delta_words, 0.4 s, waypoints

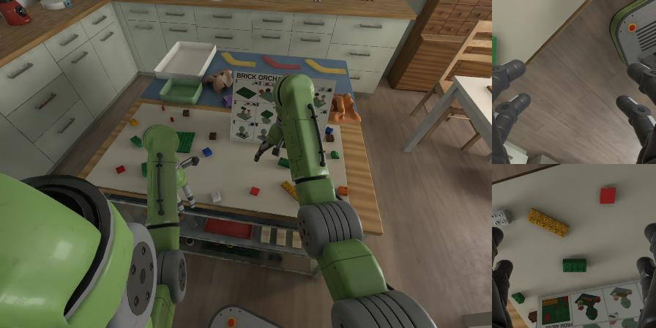R 110 556 454, 0 100 0, -92 0 38, 126, tips 18 -74 147, 18 74 147, -18 74 147, -18 -74 147. L -223 649 382, -4 100 -3, 59 0 -81, 94, tips 18 57 147, 18 -53 147, -18 -53 147, -18 53 147. Base. Head 23 51. Camera 1626, 0 78 62, 100 0 0

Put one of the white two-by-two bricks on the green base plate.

R right 0 tipaway 0 L right 36 down 10 away 22 tipnear 1 cw 35 tipleft 3 close 28t500487500i500518500m500518500r500482500
